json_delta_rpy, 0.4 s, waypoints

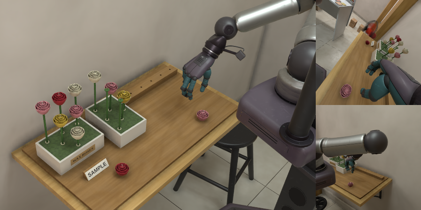R 355 124 916, 0 0 -100, -5 100 0, 47, tips 15 16 124, 24 78 125, 6 78 125, -10 41 66, -21 39 59. Base. Camera -476 985 1848, 58 -49 -65, -59 -80 7

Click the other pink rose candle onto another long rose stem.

{"arm": {"position": {"x": -21.1, "y": -35.0, "z": -48.0}, "rotation": {"roll": 0.1, "pitch": 0.1, "yaw": 7.3}, "grip": 0.48, "thumb": {"thumb_x": 0.0, "thumb_y": -0.1, "thumb_z": -0.4}, "index": {"index_x": 0.0, "index_y": 0.1, "index_z": 0.0}, "middle": {"middle_x": 0.0, "middle_y": 0.1, "middle_z": 0.0}, "ring": {"ring_x": 0.0, "ring_y": 0.0, "ring_z": -0.5}, "little": {"little_x": 0.2, "little_y": 0.0, "little_z": 0.0}}}
